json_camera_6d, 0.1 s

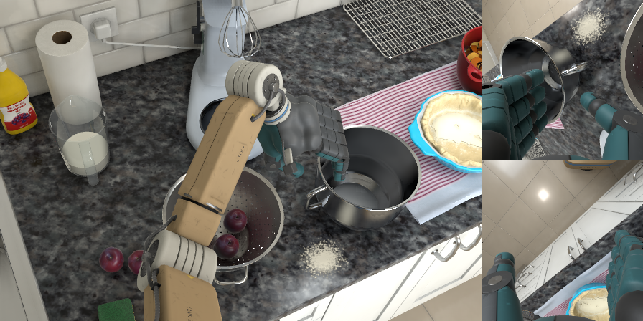R 595 125 1111, -6 58 81, -95 -29 14, 156, tips 0 -96 181, 43 93 184, 14 93 184, -14 93 184, -43 93 184. L 147 1 1179, 47 48 74, -88 32 36, 57, tips 0 43 180, 43 -39 184, 14 -39 184, -14 -39 184, -43 -39 184. Camera 1136, 7 -58 -81
{"right": {"position": [0.595, 0.125, 1.111], "rotation": [-0.318, 0.761, -0.566, -0.946, -0.294, 0.136], "gripper": 0.156, "thumb": [0.000, -0.096, 0.181], "index": [0.043, 0.093, 0.184], "middle": [0.014, 0.093, 0.184], "ring": [-0.014, 0.093, 0.184], "little": [-0.043, 0.093, 0.184]}, "left": {"position": [0.147, 0.001, 1.179], "rotation": [0.061, 0.815, -0.576, -0.879, 0.317, 0.356], "gripper": 0.057, "thumb": [0.000, 0.043, 0.180], "index": [0.043, -0.039, 0.184], "middle": [0.014, -0.039, 0.184], "ring": [-0.014, -0.039, 0.184], "little": [-0.043, -0.039, 0.184]}}

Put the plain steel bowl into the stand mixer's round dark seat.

{"right": {"position": [0.595, 0.125, 1.112], "rotation": [-0.318, 0.761, -0.565, -0.946, -0.294, 0.135], "gripper": 0.156, "thumb": [0.000, -0.096, 0.181], "index": [0.043, 0.093, 0.184], "middle": [0.014, 0.093, 0.184], "ring": [-0.014, 0.093, 0.184], "little": [-0.043, 0.093, 0.184]}, "left": {"position": [0.152, 0.015, 1.204], "rotation": [0.064, 0.817, -0.573, -0.879, 0.318, 0.355], "gripper": 0.046, "thumb": [0.000, 0.037, 0.179], "index": [0.043, -0.037, 0.183], "middle": [0.014, -0.037, 0.183], "ring": [-0.014, -0.037, 0.183], "little": [-0.043, -0.037, 0.183]}}
